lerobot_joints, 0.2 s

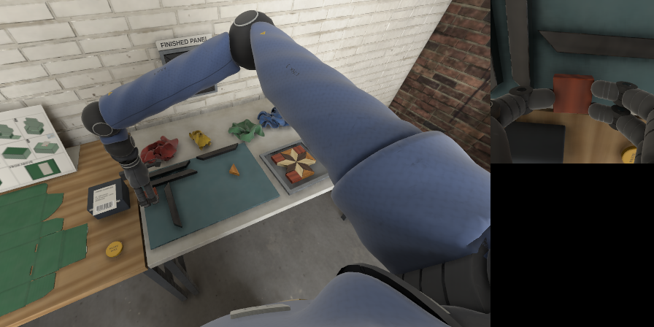R joints 96 1 -111 94 -69 4 -6, 674 186 853, 0 0 -100, -99 -14 0, 41, tips 0 -32 159, 15 31 160, -15 31 160. Torso joints 717. Camera 133 -26 1531, 63 -21 -74, -31 -95 0
{"j1.pos": 95.7, "j2.pos": 1.3, "j3.pos": -111.0, "j4.pos": 94.2, "j5.pos": -68.8, "j6.pos": 3.9, "j7.pos": -5.6, "grip.pos": 27, "thumb_x.pos": 0.0, "thumb_y.pos": -32.0, "thumb_z.pos": 158.8, "index_x.pos": 15.2, "index_y.pos": 31.2, "index_z.pos": 160.4, "middle_x.pos": -15.2, "middle_y.pos": 31.4, "middle_z.pos": 160.1, "t1.pos": 717.1}

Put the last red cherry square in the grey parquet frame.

{"j1.pos": 95.8, "j2.pos": 1.4, "j3.pos": -111.0, "j4.pos": 94.4, "j5.pos": -68.8, "j6.pos": 3.9, "j7.pos": -5.6, "grip.pos": 17, "thumb_x.pos": 0.0, "thumb_y.pos": -24.0, "thumb_z.pos": 155.8, "index_x.pos": 15.2, "index_y.pos": 24.2, "index_z.pos": 158.4, "middle_x.pos": -15.2, "middle_y.pos": 25.3, "middle_z.pos": 158.1, "t1.pos": 717.2}
